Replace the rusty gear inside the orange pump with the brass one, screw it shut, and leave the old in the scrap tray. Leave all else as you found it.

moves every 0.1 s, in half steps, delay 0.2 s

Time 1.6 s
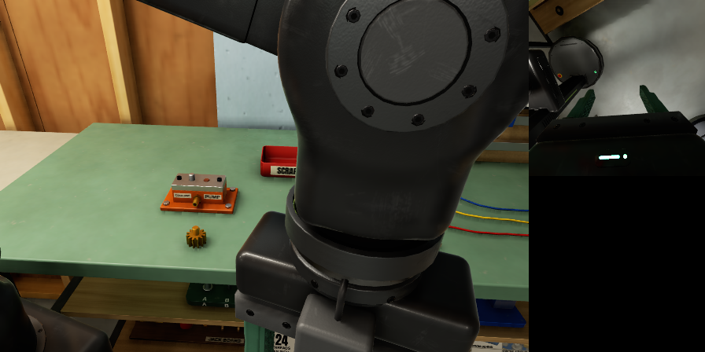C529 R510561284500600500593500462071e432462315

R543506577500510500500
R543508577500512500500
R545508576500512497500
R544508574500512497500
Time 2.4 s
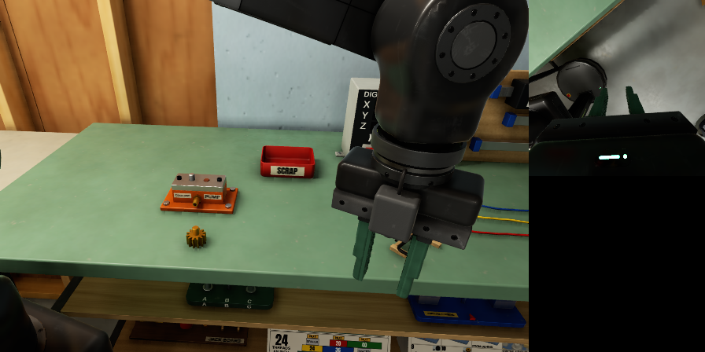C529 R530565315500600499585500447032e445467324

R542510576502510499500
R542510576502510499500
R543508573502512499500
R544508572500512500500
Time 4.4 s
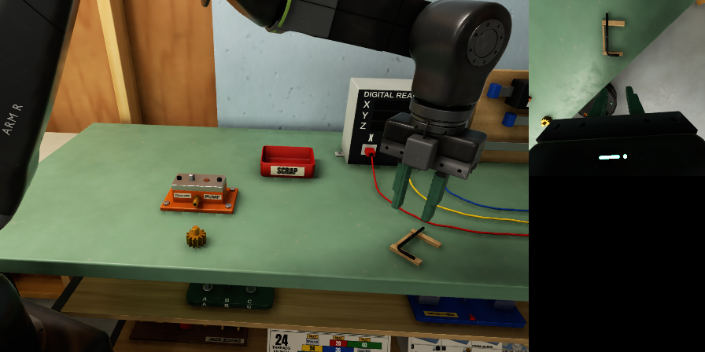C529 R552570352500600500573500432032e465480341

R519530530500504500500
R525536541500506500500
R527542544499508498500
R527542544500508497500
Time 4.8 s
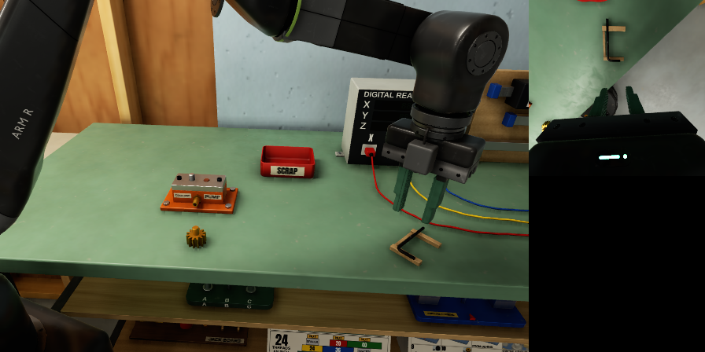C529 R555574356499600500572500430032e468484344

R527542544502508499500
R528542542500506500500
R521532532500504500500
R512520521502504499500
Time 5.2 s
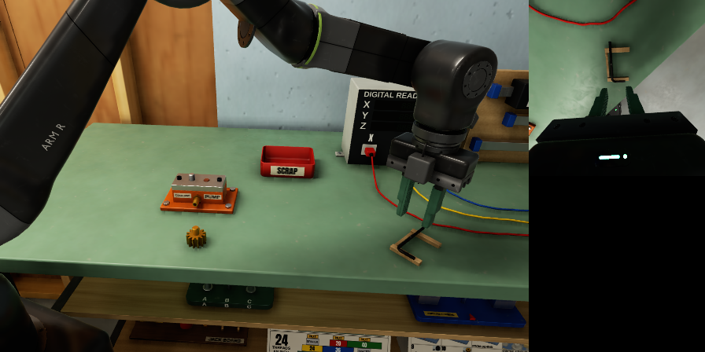C529 R561583366500600499567500426032e476492350

R504506509
hold
hold
hold
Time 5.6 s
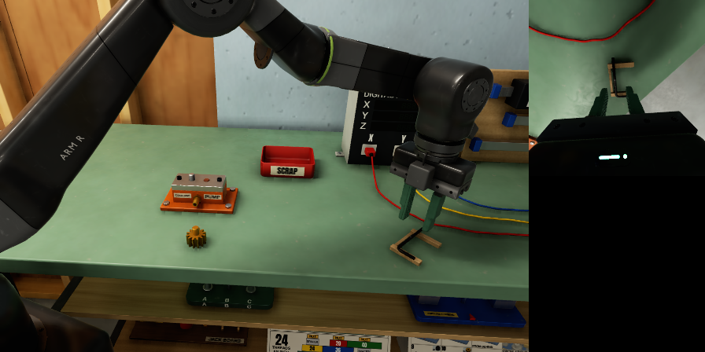C529 R565589371500600500565500424032e480498353

R497502500496500498477
R498506501494500495500
R498512504491502491500
R497514507490502490500
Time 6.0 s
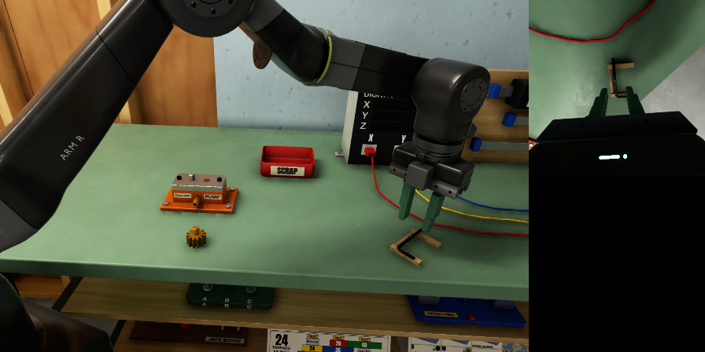C529 R565589371501600498565498424032e479498354

R497516507490500490500
R498516504491500491500
R497516500
R497516500499500498500
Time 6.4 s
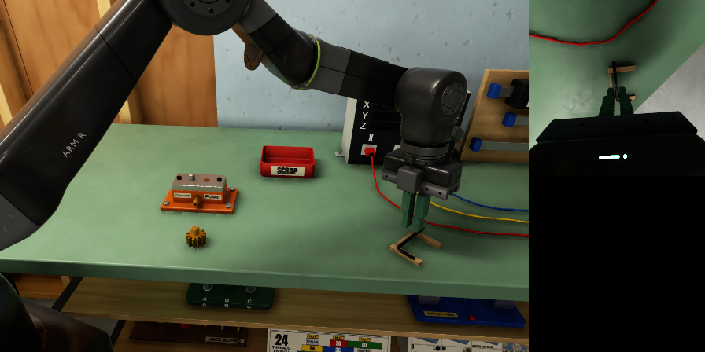C529 R565593373507599491564488424009e478498356

R499514498
R497508500499500498500
R497502500
hold
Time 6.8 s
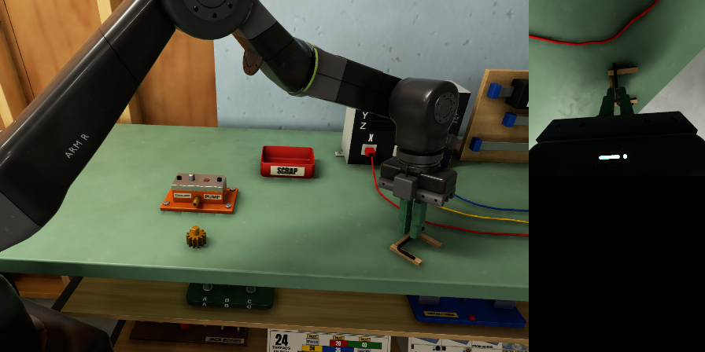C529 R565597373509599489564486424009e479499358

hold
R498500497
R498502497
R499502498
R500504497
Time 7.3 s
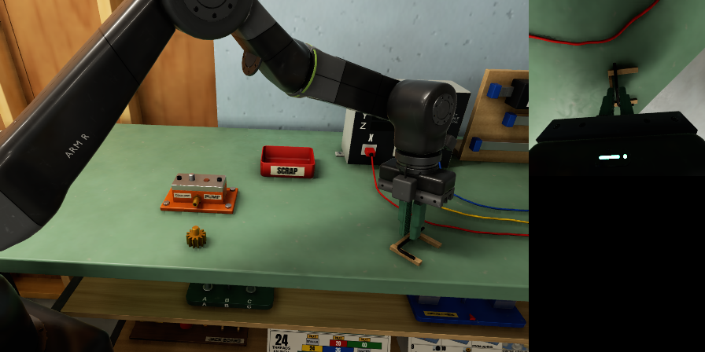C529 R565597373509599489564486424009e479499358

R500506497
R498508497
R498506497
R499502496496500498500
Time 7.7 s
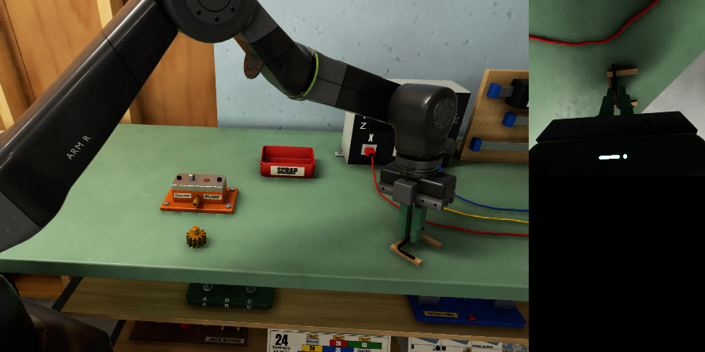C529 R565599372509599489564486424009e479500358

R502498496494500495500
R505498496491500491500
R505496494491500491500
R503498493491500491500
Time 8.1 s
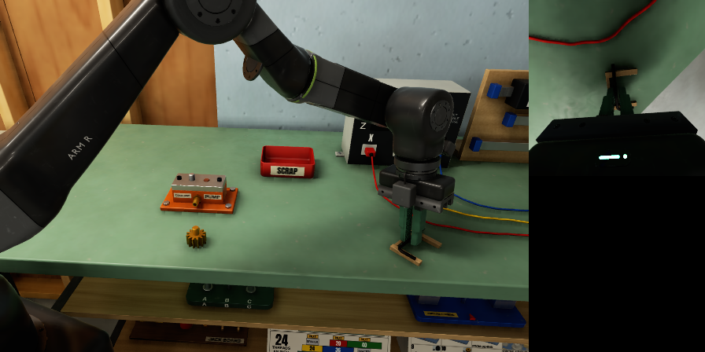C529 R566599372511598486564482425009e479500358

R501498494490500490500
R499498498490500490500
R497498500490500493500
R499498498490500493500
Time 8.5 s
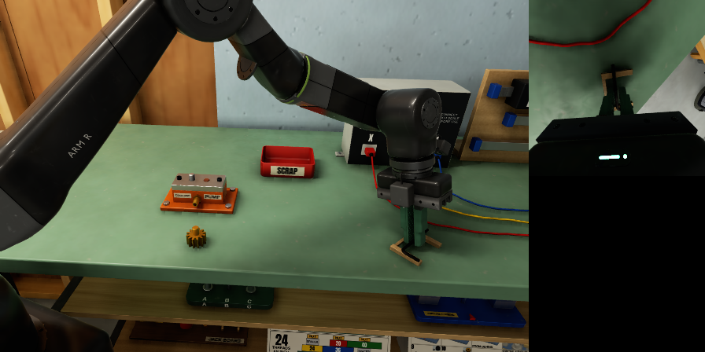C529 R567599371518596479562472427009e478500360

R499500498491500491500
R499498498491500491500
R499496498491500491500
R499498498491500491500
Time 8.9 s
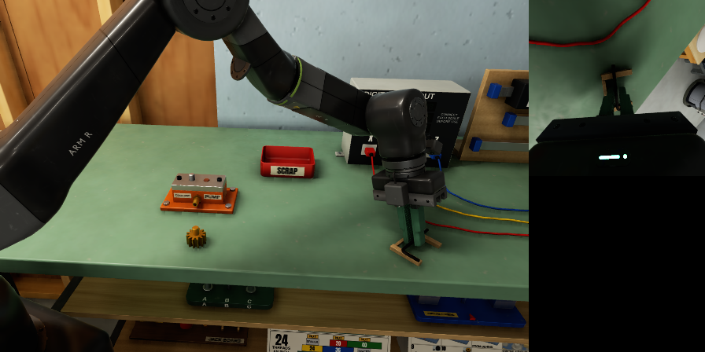C529 R567600371523593472560463429009e477500362

R499498498491500491500
R499496498489500491500
R498498497491500491500
R496498498494500495500
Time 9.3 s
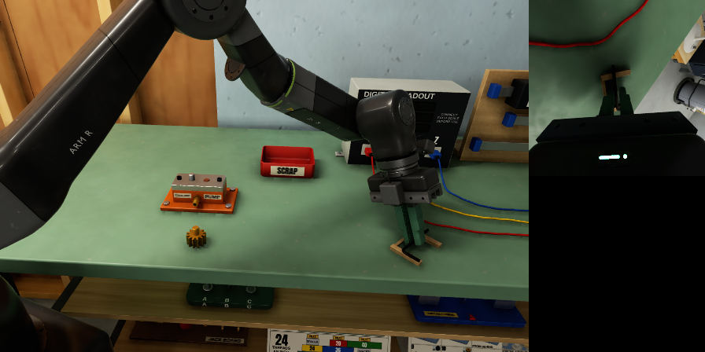C529 R568599371529589465558455432009e476500364

hold
hold
hold
R499498498
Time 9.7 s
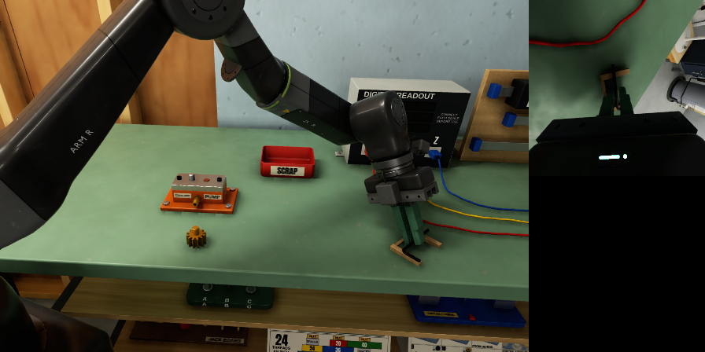C529 R567599370532587462556450434009e476500365

hold
hold
R499500498
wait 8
R498498501499500498491
R497500502
hold
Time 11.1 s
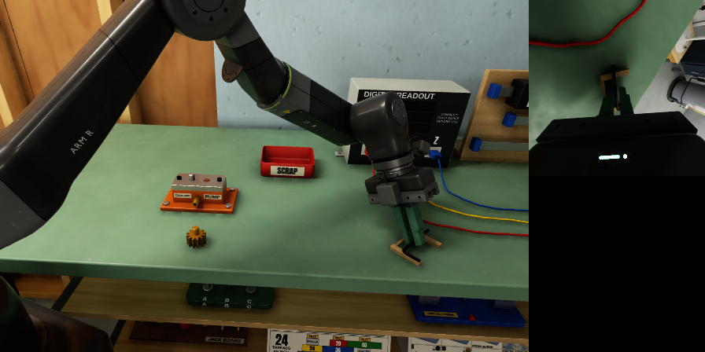C529 R568600370532587462556450434009e476500365

hold
hold
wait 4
R496484498
R493468500503500500500
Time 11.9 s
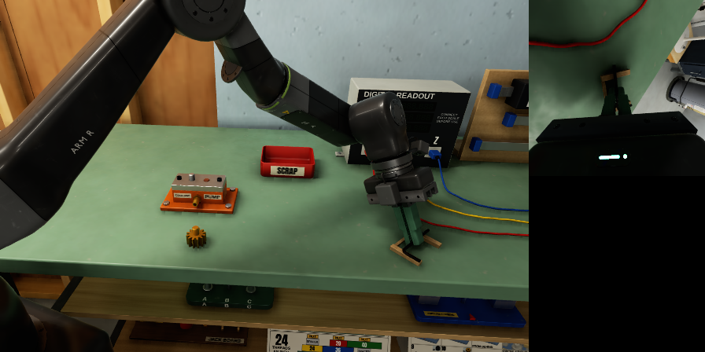C529 R567600371532586461556449434004e476501365

R481454504505502504500
R467448509507504507500
R455450516511504509500
R442456519515506511500
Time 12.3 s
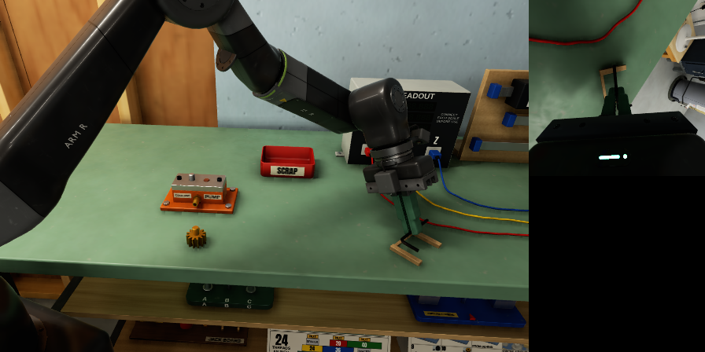C529 R565593372530588463556452432004e473497364

R436460521517506513500
R432462522518506514500
R430466523518506514500
R430466523518508514500
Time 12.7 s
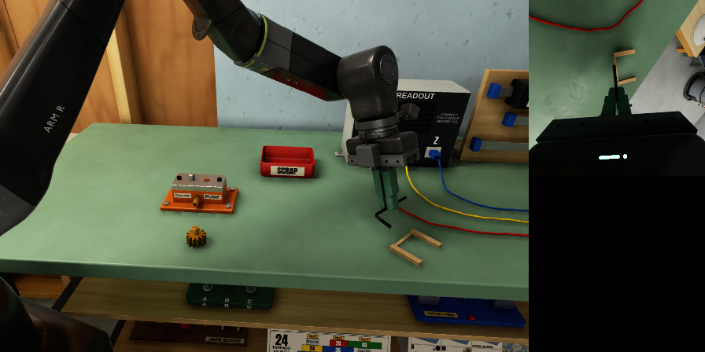C529 R553584376522594473557465425004e465488361

R432468525518508514500
R431470528519506516500
R431478530521508515500
R429486532522508514500
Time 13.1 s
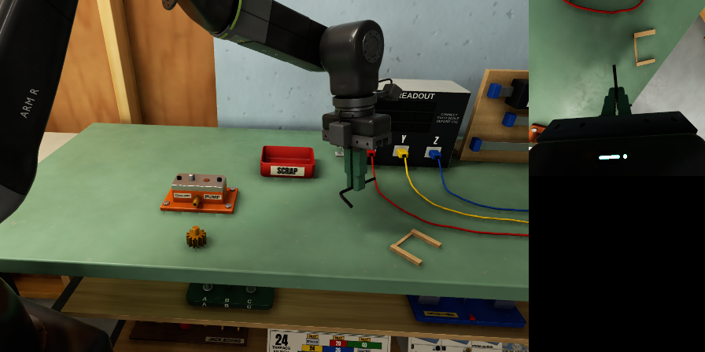C529 R538577382511598485555482419004e456480358

R430492536524508512500
R431496538524510512500
R428498540522510514500
R427498543522508514500
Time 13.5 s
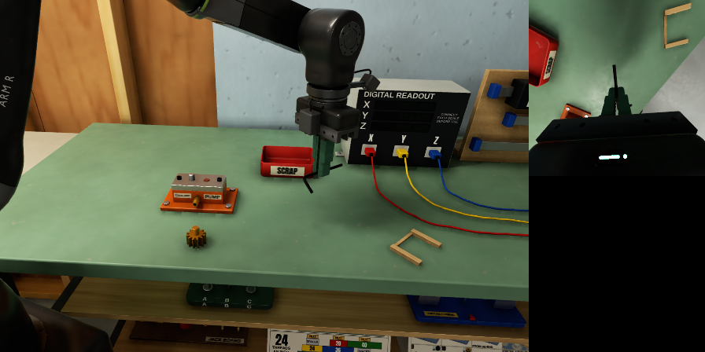C529 R523574390501600501551501414004e448474354

R427498543524508512500
R428496540524510512500
R429494539524510512500
R428496540524508512500
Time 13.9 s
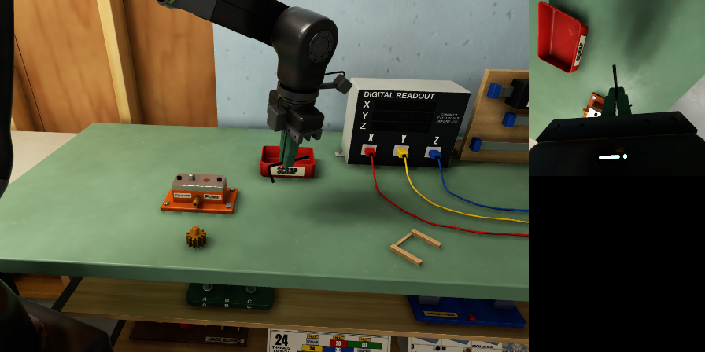C529 R508575399492598519544520413004e442470352

R429496542524508512500
R432498539523508511500
R448498530519506509500
R465498520512504506500
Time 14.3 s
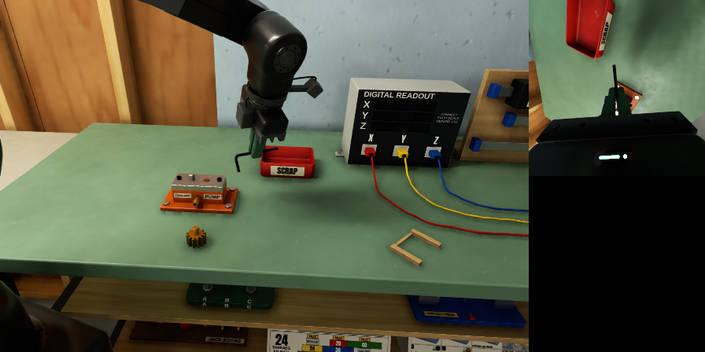C529 R492574409485592536535539415004e435467349

R483498510505502504500
R494498502
hold
hold
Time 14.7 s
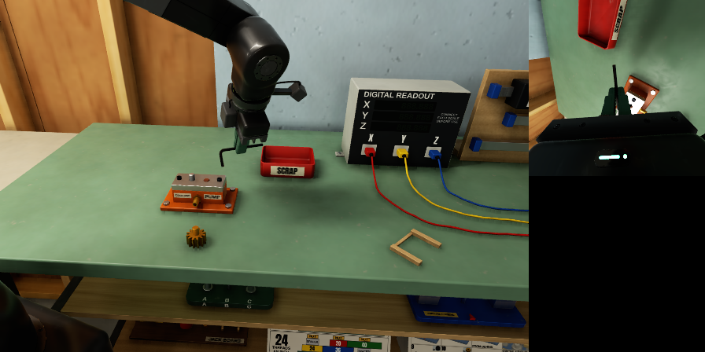C529 R486574413483588543531547417004e432466348

hold
R498500497505500504500
R498502497511498505500
R498506497517496507500
R496506498521494509500
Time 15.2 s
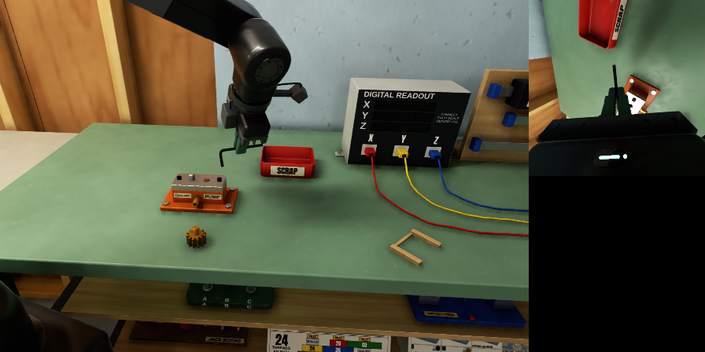C529 R486574412481587546531549419004e433466348

R495506496523494511500
R496506495523494511500
R496506495523494511500
R496504495523496511500
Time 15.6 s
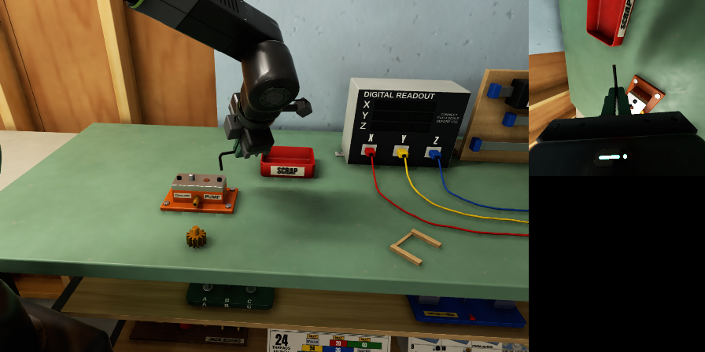C529 R486576412474577558530563429004e437467347

R496504495523496511500
R495504496523494511500
R495504496523494511500
R496502495521494509500
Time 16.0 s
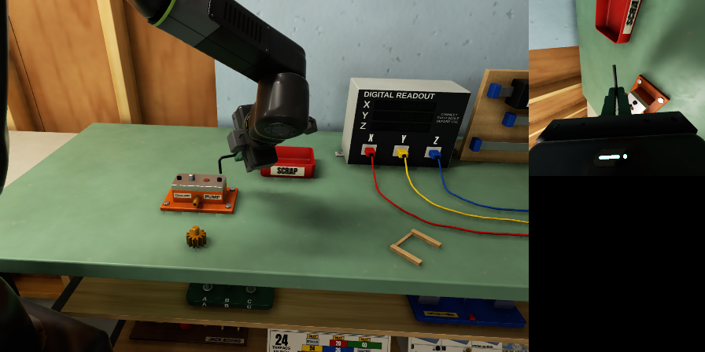C529 R485577411466564569527577442004e445470346

R496502495517496507500
R496502495511498505500
R496500498505498504500
hold
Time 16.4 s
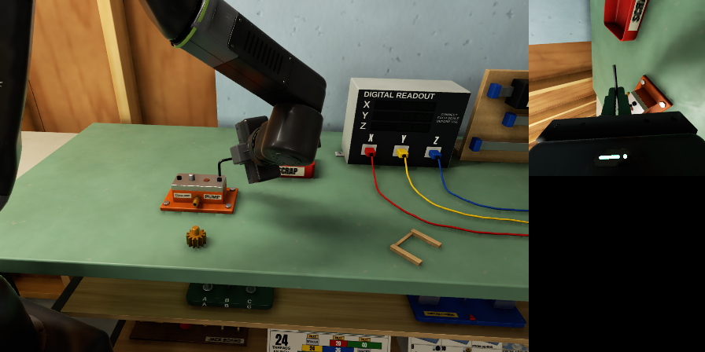C529 R485578411460551576524586455004e452474346

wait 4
R497500500
R497502500
R497502500
R497502500500500497500
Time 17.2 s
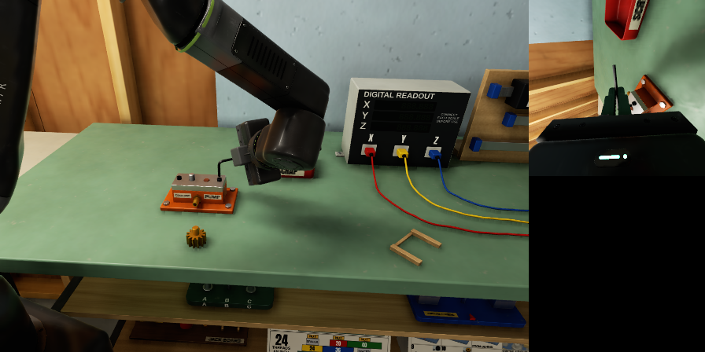C529 R485578411458550576523587456004e454475346

hold
R498502501
R498502501
hold
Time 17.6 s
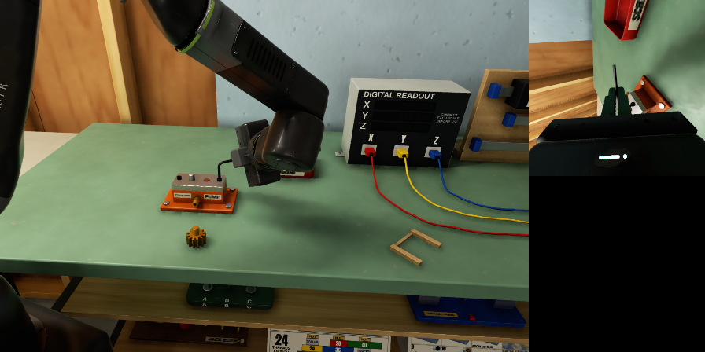C529 R485579411459550576524587456004e454475346

R497500500
R497502500
hold
R498502501
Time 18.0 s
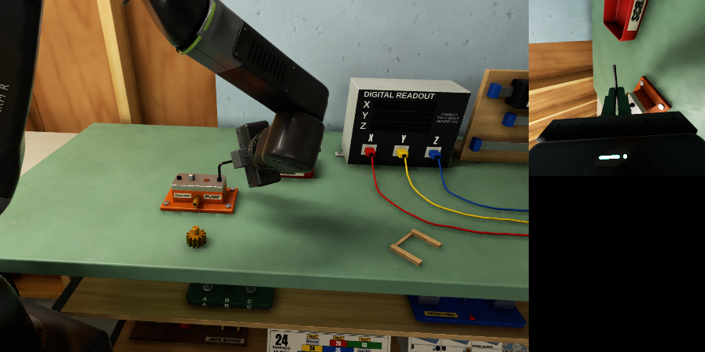C529 R485579411459550576524587456004e454475347

hold
R497498500
hold
hold
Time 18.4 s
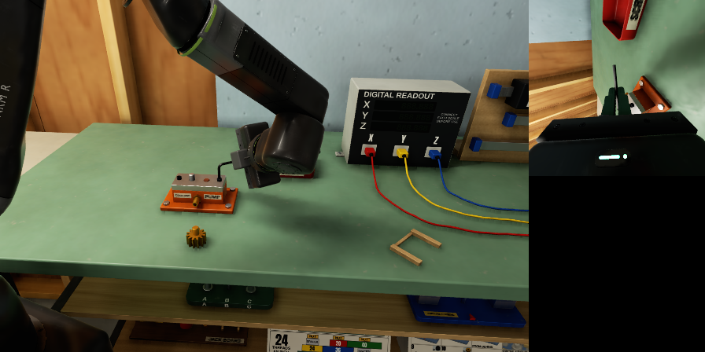C529 R485580411459550576523587456004e455475347

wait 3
R500500500
hold
R498502501
hold
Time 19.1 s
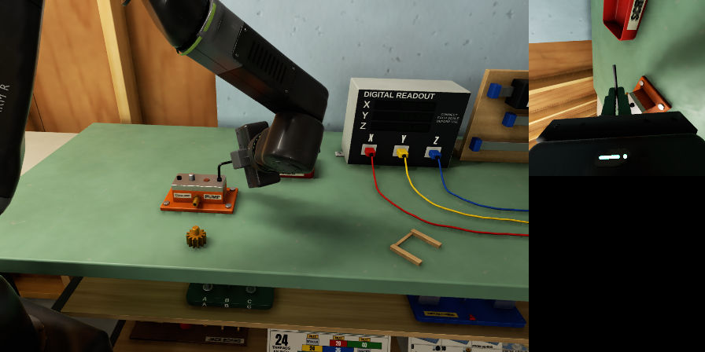C529 R485580411459550576524587456004e455475347

hold
hold
R498500501
R500502500
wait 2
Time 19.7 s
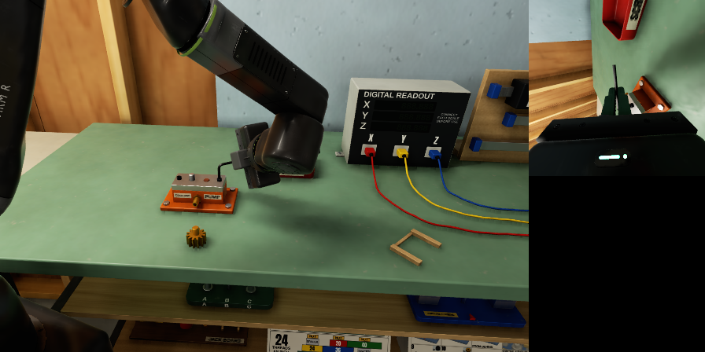C529 R485580411459550576524587456004e455475347

hold
R498502501
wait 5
R500504500
hold
hold
hold
hold
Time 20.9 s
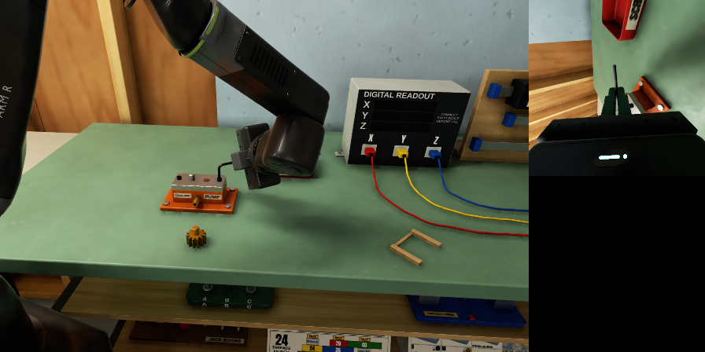C529 R485580411458549576523587456004e456476347

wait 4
R498504501500498497500
R497504502500494497500
R495502504498490497500
R495502504499490496500
R497502502500490497500
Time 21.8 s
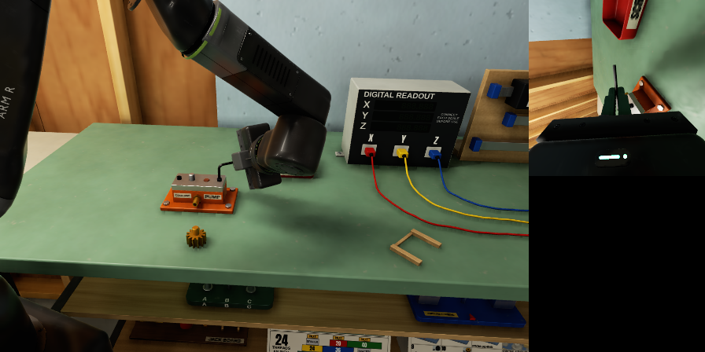C529 R485580411456549575524587457004e456476348

R497502502500492497500
R495504504500490497500
R495504504500490497500
R497504502499490498500
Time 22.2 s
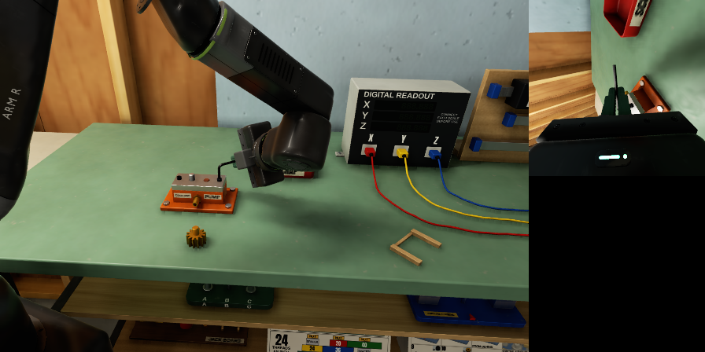C529 R484580412451550572527587459004e457477349

R497504502500490497500
R497504502500492497500
R497504502500492497500
hold
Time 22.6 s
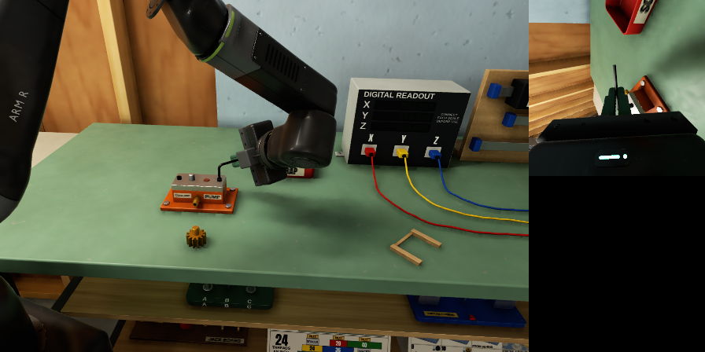C529 R484580412446549568530587461004e459479351

hold
hold
R497504502499494496500
R495504504499490496500
R495504504500488497500
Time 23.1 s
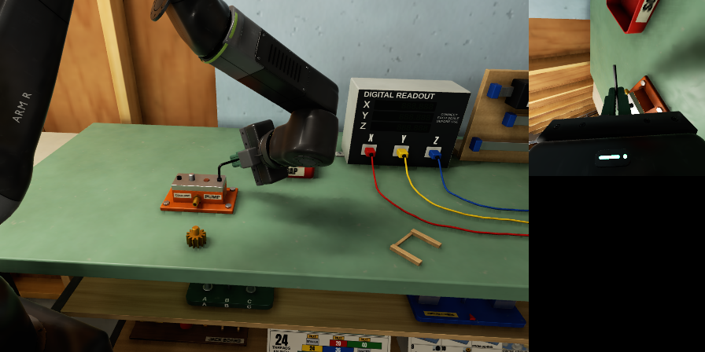C529 R484580413444549566531587462004e459480352

R497504502500488497500
R495504504500488497500
R495504504500488497500
R495504504502488496500
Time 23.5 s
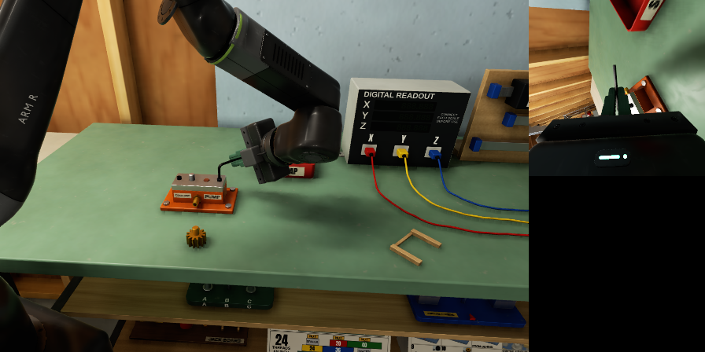C529 R483580413438550561534587464004e460481354

R494504505502490496500
R492504503500490497500
R494504502500488497500
R494504502500488497500
